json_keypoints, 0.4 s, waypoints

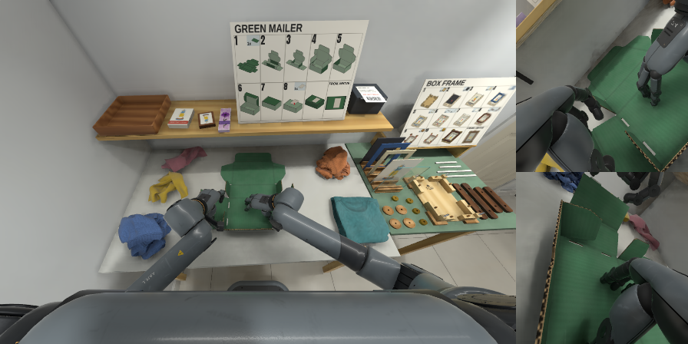R 427 -4 16, 2 2 -100, 49 87 3, 96, tips 17 -13 122, 29 104 124, 6 106 124, -18 108 121. L 398 157 118, 3 5 -100, -98 18 -2, 32, tips 17 -13 109, 27 -80 111, 6 -44 75, -13 -40 66. Base. Head 0 53. Camera 121 -1 715, 60 0 -80, 0 -100 0
{"right": {"points": [424.5, -6.7, 135.6, 399.2, -54.9, 13.9, 455.7, 46.4, 17.4], "thumb": [16.7, -13.2, 121.6], "index": [28.9, 104.5, 124.0], "middle": [5.6, 106.4, 123.5], "ring": [-18.1, 107.7, 120.6]}, "left": {"points": [393.6, 151.6, 237.7, 372.0, 162.1, 117.2, 423.2, 152.7, 118.5], "thumb": [16.9, -13.2, 109.3], "index": [27.0, -79.8, 110.5], "middle": [5.6, -43.6, 74.6], "ring": [-13.1, -40.0, 66.4]}, "base": [0.0, 0.0, 0.000], "head": [0.000, 0.926]}

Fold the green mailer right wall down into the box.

{"right": {"points": [424.9, -6.7, 124.6, 396.8, -57.3, 4.6, 453.0, 44.1, 4.6], "thumb": [16.7, -12.0, 122.6], "index": [29.0, 106.2, 123.8], "middle": [5.6, 107.2, 124.5], "ring": [-18.4, 107.6, 120.5]}, "left": {"points": [424.4, 148.9, 250.3, 400.1, 170.3, 131.3, 451.1, 144.1, 129.9], "thumb": [16.9, -9.0, 114.9], "index": [27.0, -83.6, 116.4], "middle": [5.6, -43.6, 74.7], "ring": [-13.1, -39.9, 66.0]}, "base": [0.0, 0.0, -0.001]}
